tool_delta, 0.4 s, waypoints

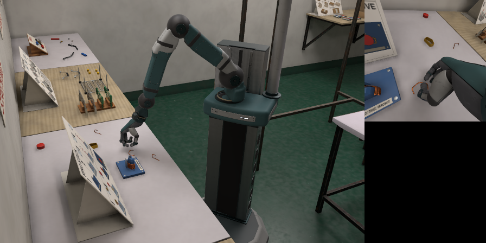R -227 887 1394, 12 89 -44, -83 33 45, 2, tips 17 34 107, 18 60 108, 6 43 74. Base. Camera 916, 1 47 88, 100 -2 0

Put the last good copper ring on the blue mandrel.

R493511502481479450499t500500500i500500500m500500500
